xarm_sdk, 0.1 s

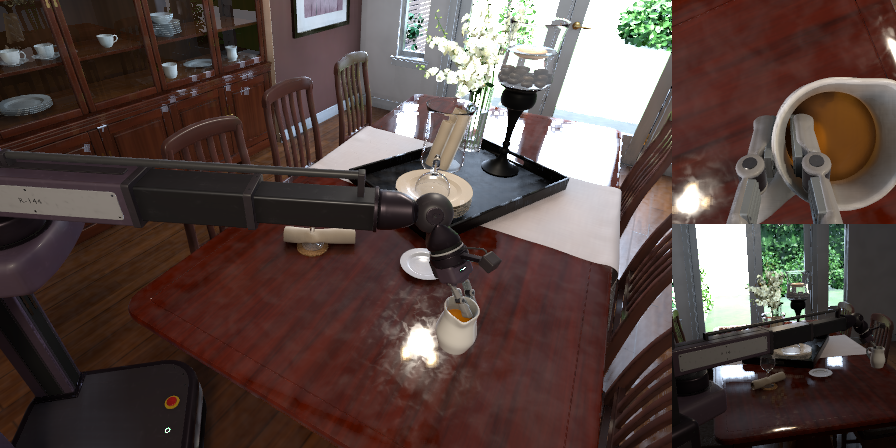R 951 -342 249, 31 -48 -82, -87 -49 -4, 8. Camera 609 -816 819, 15 80 -58, 98 -18 1
arm.set_servo_cartesian([950.7, -341.7, 249.0, -176.9, -34.7, -62.3])
arm.set_gripper_position(94)

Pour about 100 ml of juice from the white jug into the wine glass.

arm.set_servo_cartesian([943.2, -303.1, 249.8, -177.1, -34.5, -63.5])
arm.set_gripper_position(0)
